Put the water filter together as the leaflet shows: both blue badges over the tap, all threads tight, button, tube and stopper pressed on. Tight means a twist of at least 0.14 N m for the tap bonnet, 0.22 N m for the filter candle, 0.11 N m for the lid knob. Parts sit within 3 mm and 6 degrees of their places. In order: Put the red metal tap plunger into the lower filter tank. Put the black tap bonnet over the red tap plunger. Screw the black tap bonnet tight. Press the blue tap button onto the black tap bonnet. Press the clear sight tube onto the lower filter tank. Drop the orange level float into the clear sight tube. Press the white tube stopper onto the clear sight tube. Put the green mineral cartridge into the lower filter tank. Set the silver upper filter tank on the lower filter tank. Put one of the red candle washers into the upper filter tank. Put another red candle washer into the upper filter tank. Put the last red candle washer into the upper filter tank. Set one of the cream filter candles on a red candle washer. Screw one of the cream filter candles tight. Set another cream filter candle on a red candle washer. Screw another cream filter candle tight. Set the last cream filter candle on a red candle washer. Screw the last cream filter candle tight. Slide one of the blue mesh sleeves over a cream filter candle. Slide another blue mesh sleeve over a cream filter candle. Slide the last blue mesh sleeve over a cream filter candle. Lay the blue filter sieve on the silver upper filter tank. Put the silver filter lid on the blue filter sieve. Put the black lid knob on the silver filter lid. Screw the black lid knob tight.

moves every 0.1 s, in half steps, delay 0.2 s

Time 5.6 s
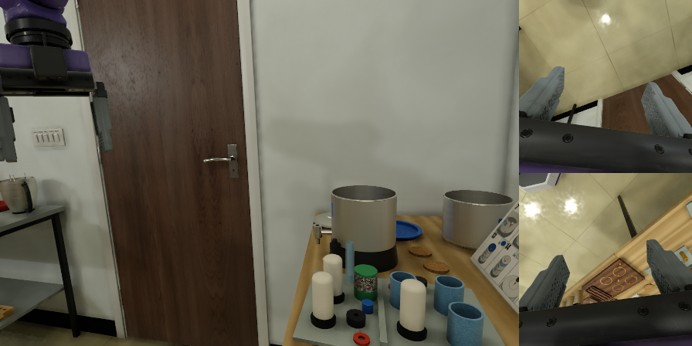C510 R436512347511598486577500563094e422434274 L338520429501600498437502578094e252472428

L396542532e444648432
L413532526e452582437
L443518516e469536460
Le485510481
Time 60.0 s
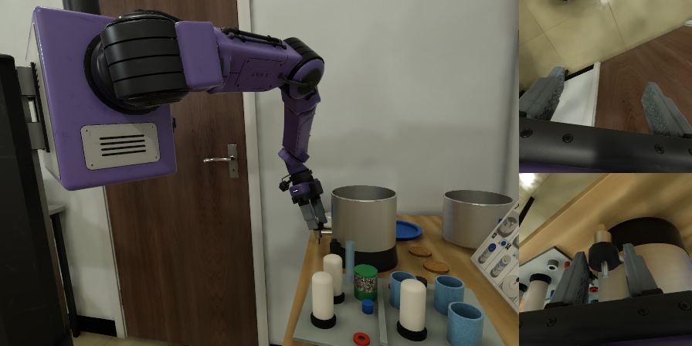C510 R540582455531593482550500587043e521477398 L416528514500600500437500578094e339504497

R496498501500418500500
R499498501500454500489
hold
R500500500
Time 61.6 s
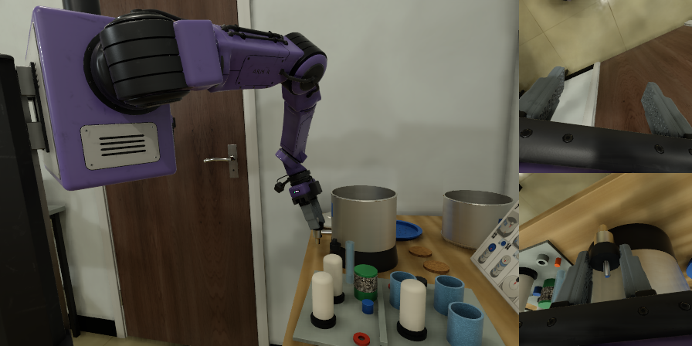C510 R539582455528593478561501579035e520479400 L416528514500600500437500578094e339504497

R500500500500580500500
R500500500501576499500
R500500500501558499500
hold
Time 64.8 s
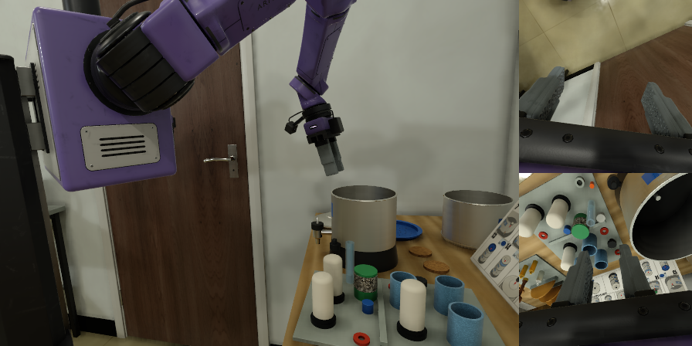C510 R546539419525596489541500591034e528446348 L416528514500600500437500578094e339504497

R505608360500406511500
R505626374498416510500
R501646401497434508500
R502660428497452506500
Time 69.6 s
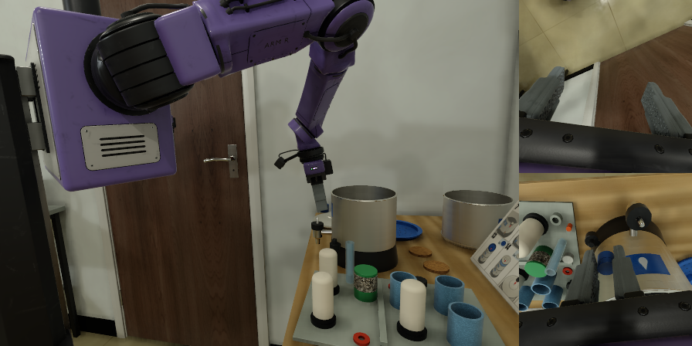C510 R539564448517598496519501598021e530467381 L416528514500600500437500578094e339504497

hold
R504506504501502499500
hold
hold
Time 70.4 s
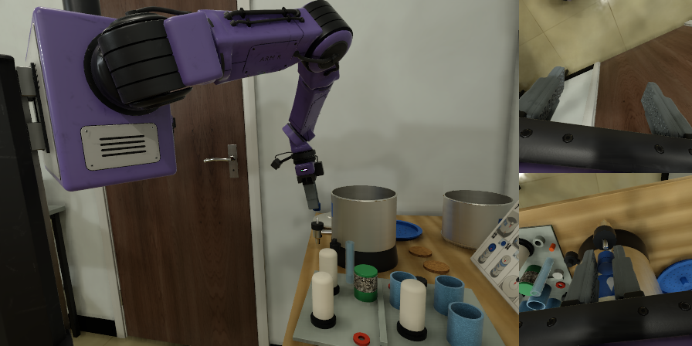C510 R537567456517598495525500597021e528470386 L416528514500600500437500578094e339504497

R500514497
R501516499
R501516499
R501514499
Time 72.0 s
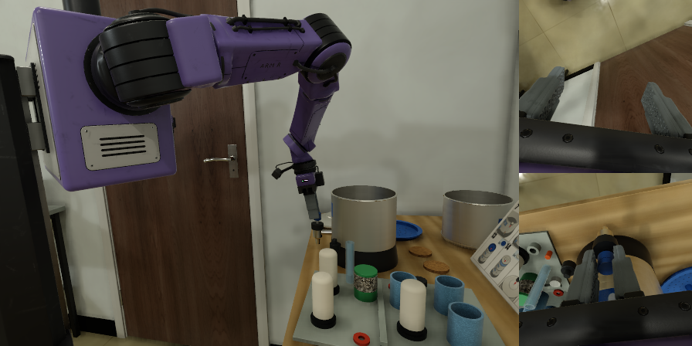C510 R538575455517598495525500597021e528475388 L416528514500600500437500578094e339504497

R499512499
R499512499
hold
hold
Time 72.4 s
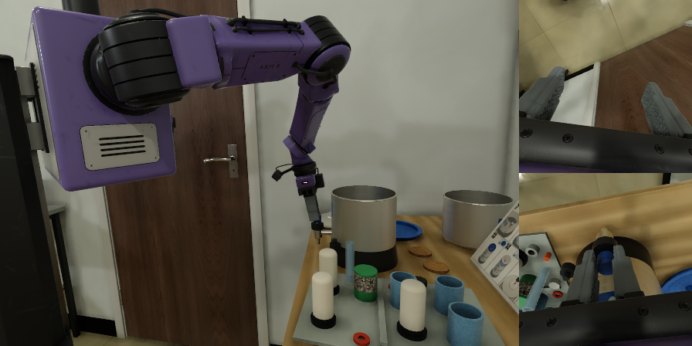C510 R538576455517598496525500597021e528475388 L415528514500600500437500578094e339504497

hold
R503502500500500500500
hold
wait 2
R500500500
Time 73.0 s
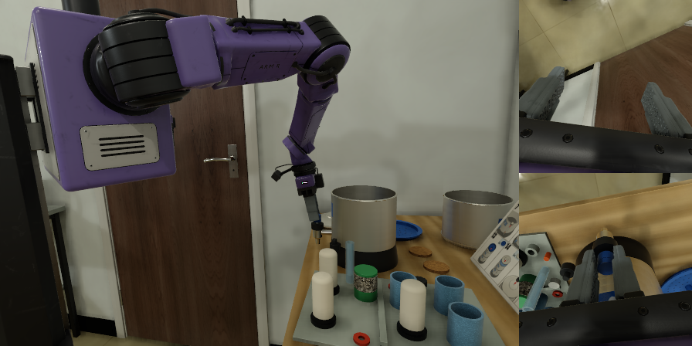C510 R538576456518598496525500597021e528475388 L416528514500600500437500578094e339504497

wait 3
R500500500500500500515
R500500500500500500511
hold
hold
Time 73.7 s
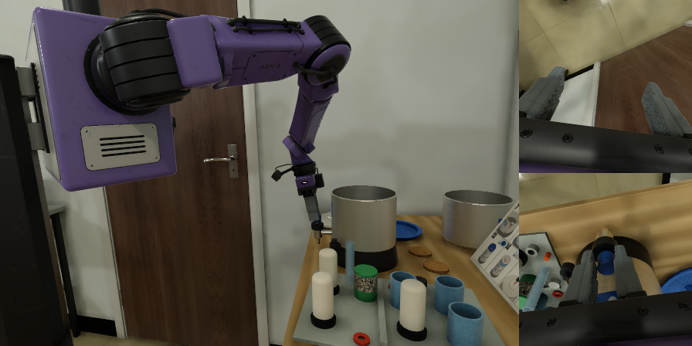C510 R538576456518598496525500597033e528475388 L416528514500600500437500578094e339504497

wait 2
R501480499500500503500
R499458496
R490438490
R475430477500502503500
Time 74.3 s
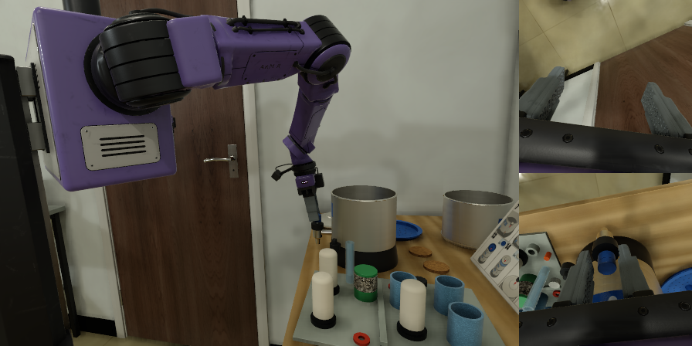C510 R538574455517598496525500597032e528474387 L416528514500600500437500578094e339504497

R445432453501504504500
R421436426501506504500
R402446397501510507500
R401452376501512510500
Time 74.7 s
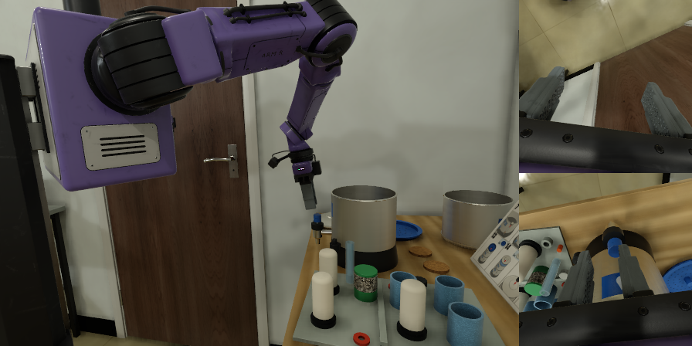C510 R532564450515599496527500596032e530465381 L416528514500600500437500578094e339504497

R425462361501516513500
R460472357503518514500
R520486369504520516500
R572502387504520516500
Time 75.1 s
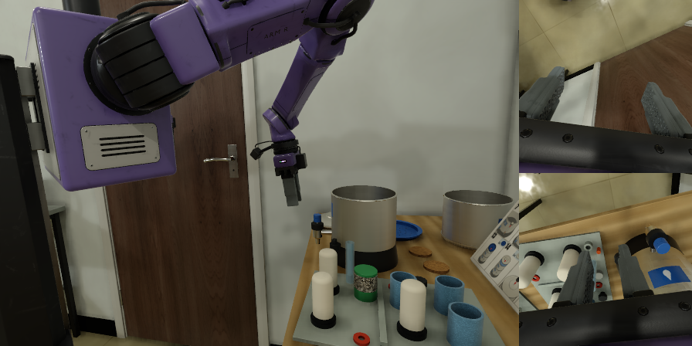C510 R520557431511599497533499594032e533458364 L415528514500600500437500578094e339504497

R617520413506518514500
R642536436503514511500
R642556456503512509500
R626570471501508507500
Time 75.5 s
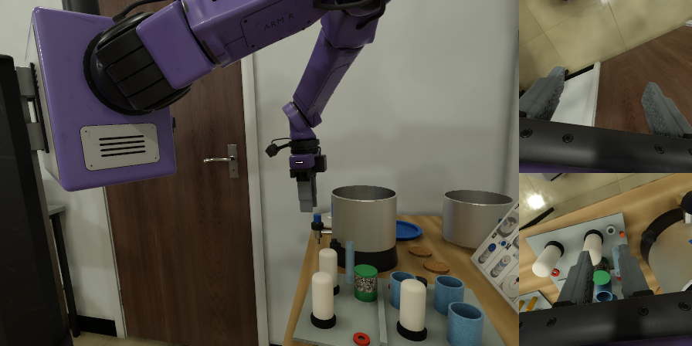C510 R533558416503600500542499591032e535461344 L416528514500600500437500578094e339504497

R588574484
R551568489
R521548496
hold
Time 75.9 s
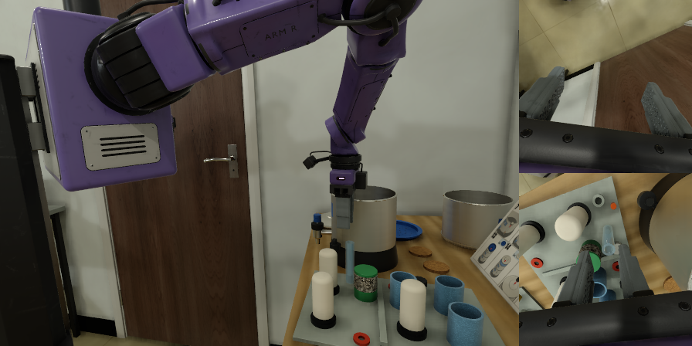C510 R549569413499600500545501589032e536468344 L416528514500600500437500578094e339504497

hold
hold
hold
R500516500
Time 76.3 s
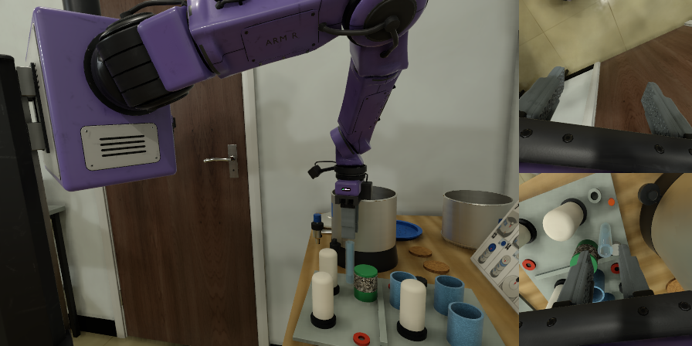C510 R550572413499600500545500589032e537469345 L416528514500600500437500578094e339504497

R499532499
R499546499500502500500
R500548500
R500544500
R500534500
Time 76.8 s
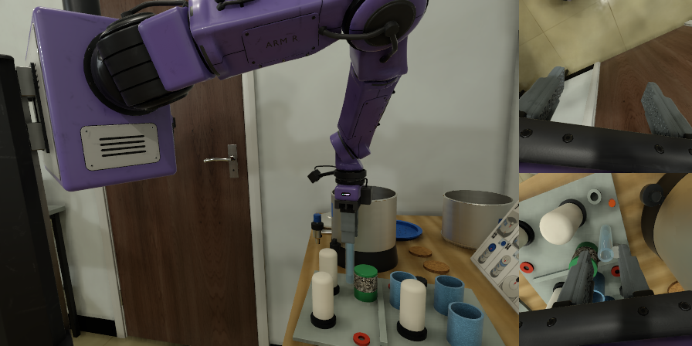C510 R550576412499600500546500589032e537472347 L416528514500600500437500578094e339504497

R500524500
R500512500
hold
hold
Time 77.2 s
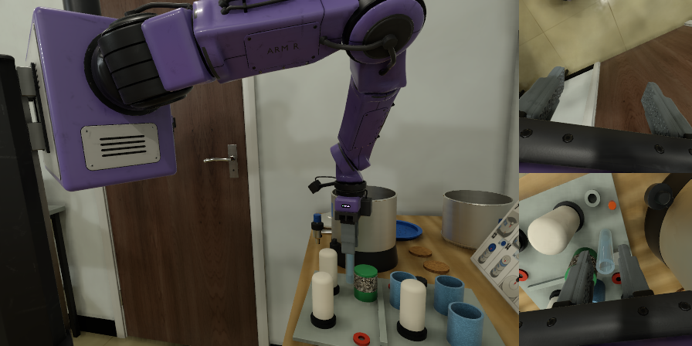C510 R550582412499600500546500589032e538474348 L416528514500600500437500578094e339504497

R500500500500500500483
hold
hold
hold
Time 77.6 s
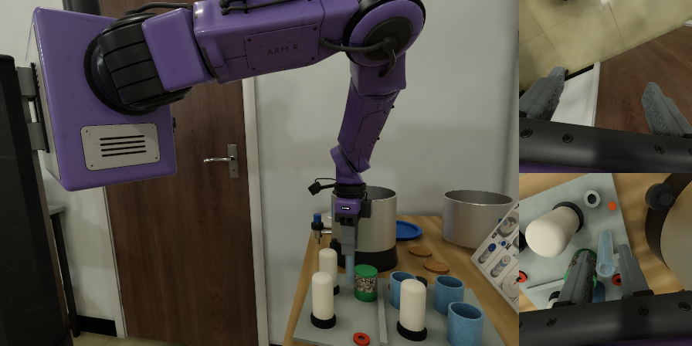C510 R550582413499600500546500589019e538474348 L416528514500600500437500578094e339504497

hold
R500500500500500500495
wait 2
R500468500500498500500
R499436504501492499500
R497394525501466499500
R491370548500434500500
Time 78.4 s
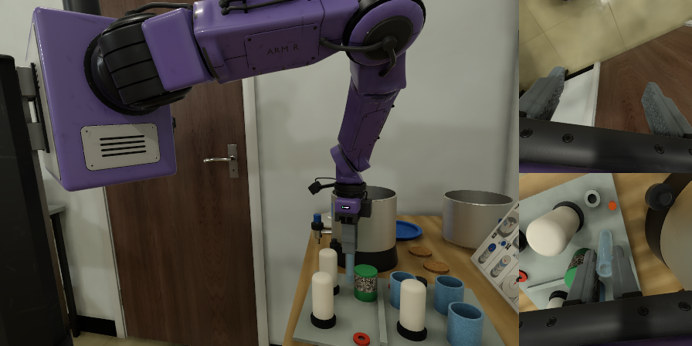C510 R550579413500600500545500589019e538473347 L416528514500600500437500578094e339504497

R487368572499404499500
R484378586497384500500
R484404592497376500500
R486430589500382500500
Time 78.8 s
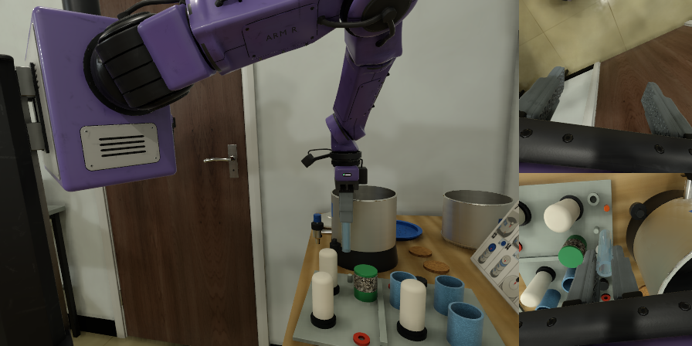C510 R548560421500600500507500600019e536464349 L416528514500600500437500578094e339504497

R488472568500408500500
R493508544501440501500
R496522521
hold
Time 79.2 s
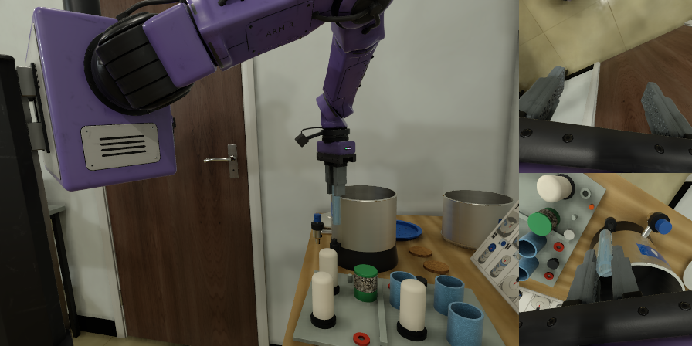C510 R546553433500600500455500589019e535461358 L416528514500600500437500578094e339504497

hold
hold
hold
hold
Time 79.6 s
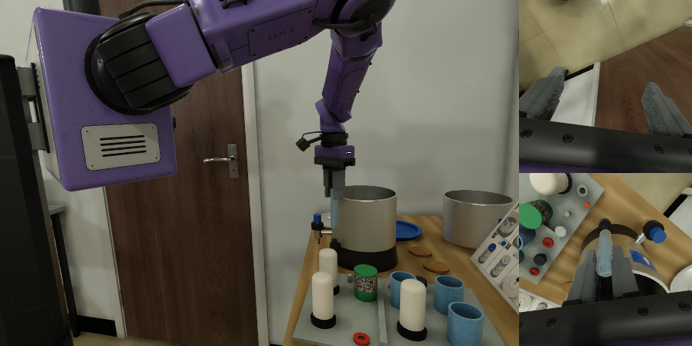C510 R546555434500600500450500587019e535462359 L416528514500600500437500578094e339504497

R500504500
R501510499
R501514499
R500516497
R499516499
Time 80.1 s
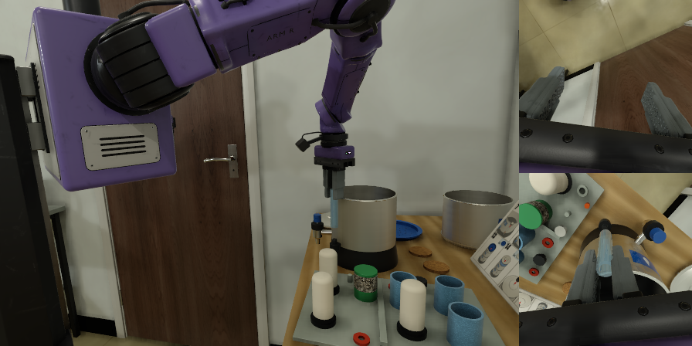C510 R546556434499600500450500587019e535463360 L416528514500600500437500578094e339504497

R499516499
R500516500
R500516500
R500514500
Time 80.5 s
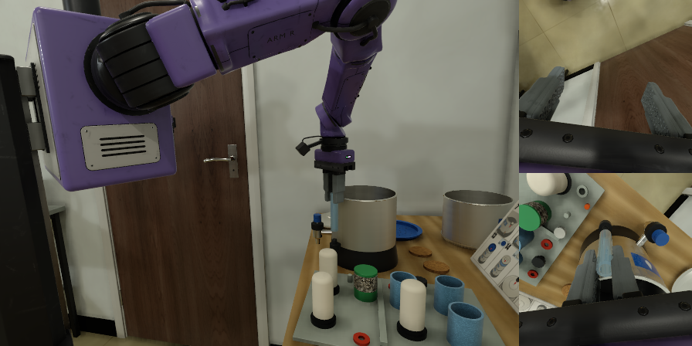C510 R546558433499600500450500587019e535464360 L416528514500600500437500578094e339504497

R500514500
R500514500
R500516500
R500516500
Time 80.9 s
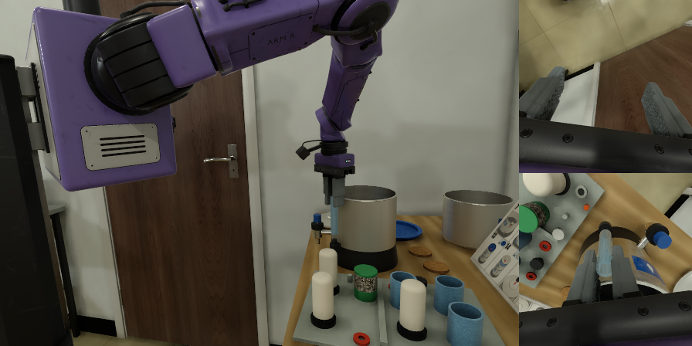C510 R546560434499600500450500587019e536465361 L416528514500600500437500578094e339504497

R500516500
R500514500
R500512500
R500512500
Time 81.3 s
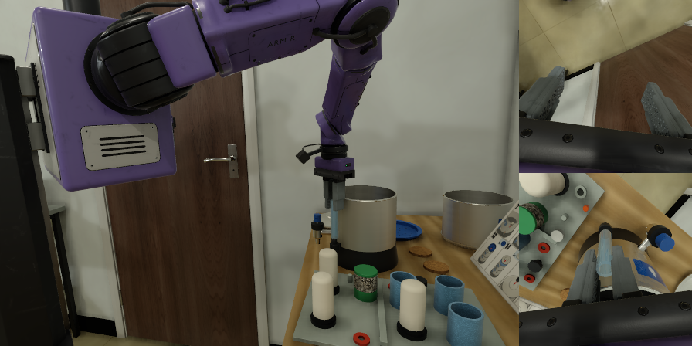C510 R546563434499600500450500587019e536466361 L416528514500600500437500578094e339504497

R499514499
R499514499
R499514499
R500514500
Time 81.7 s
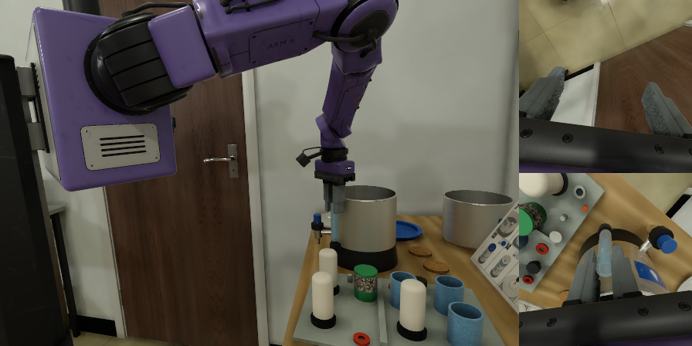C510 R546565434500600500450500587019e536467362 L416528514500600500437500578094e339504497

R500512500
R500510500
R500512500
hold
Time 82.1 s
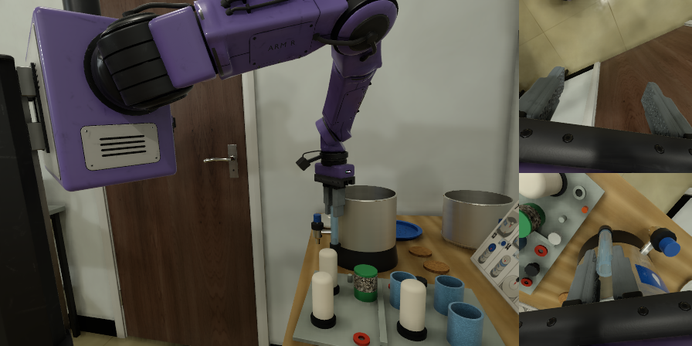C510 R546567434500600500450500587019e536468362 L416528514500600500437500578094e339504497

hold
R501500501
hold
hold
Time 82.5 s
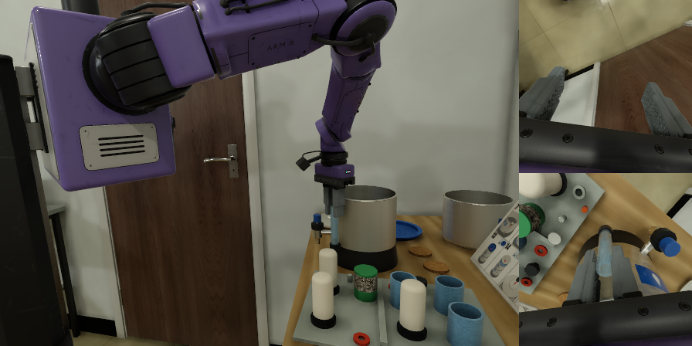C510 R546567434500600500450500587019e536468363 L415528514500600500437500578094e339504497

hold
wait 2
R501502501500500500515
R501502501500500500511
hold
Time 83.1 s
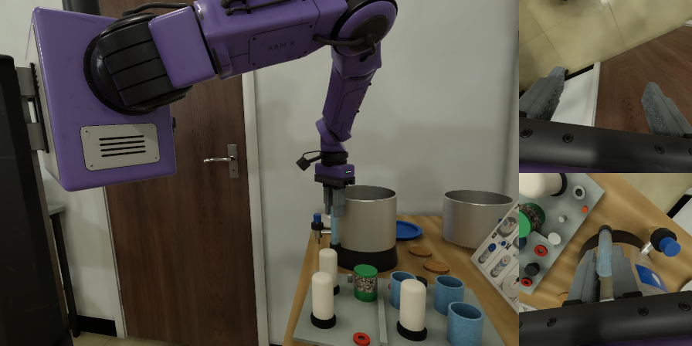C510 R546567434500600500450500587019e536468363 L416528514500600500437500578094e339504497

R500500500
hold
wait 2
R500496500
R500476500
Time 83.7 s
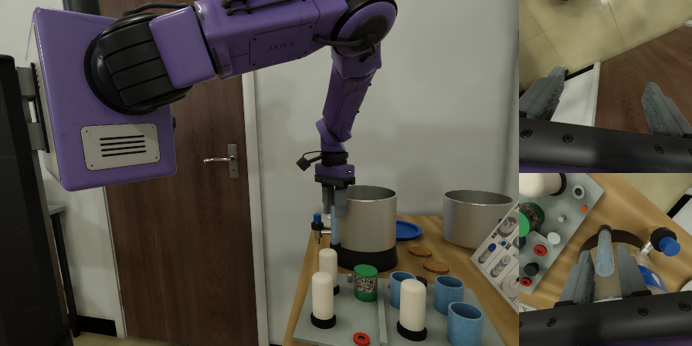C510 R546567434500600500450500587030e536468363 L416528514500600500437500578094e339504497

R499454496501498499500
R493436479504492493500
R486436457509484486500
R479464442513478479500
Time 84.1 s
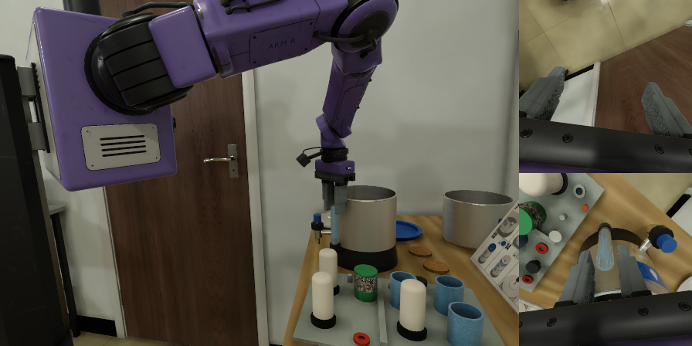C510 R546562433500600501450500586030e536465360 L416528514500600500437500578094e339504497

R475500438514476477500
R476556447513480482500
R485600465510486487494
R490630482
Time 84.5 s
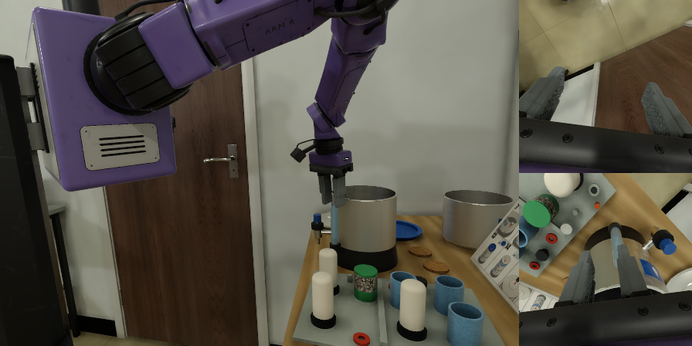C510 R543559424511599508440500580030e535461348 L415528514500600500437500578094e339504497

R496636493
R497616497
R499588499
R499554499
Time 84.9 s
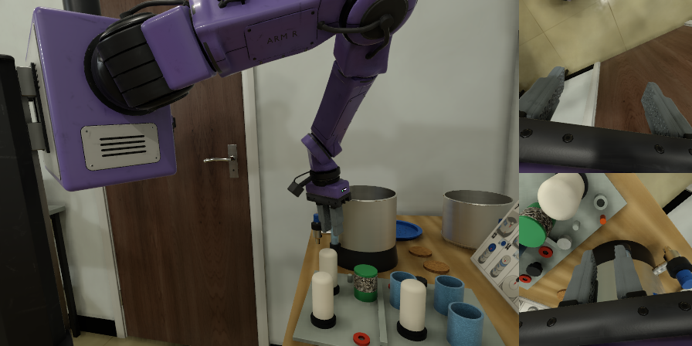C510 R542578422513599511438500578024e537470352 L416528514500600500437500578094e339504497

hold
hold
hold
hold
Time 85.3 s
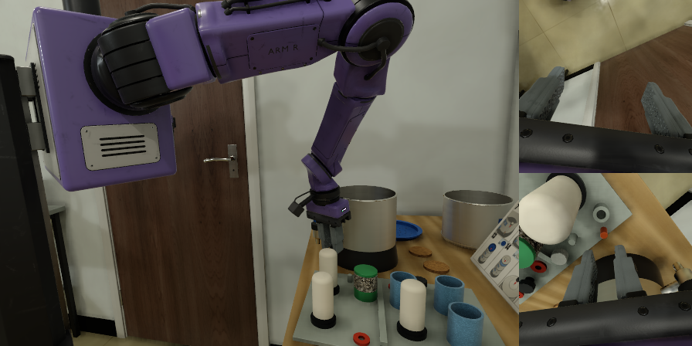C510 R542585422513599511438500578024e538474355 L416528514500600500437500578094e339504497

hold
R500520500
R499542499
R499562499
R499570499
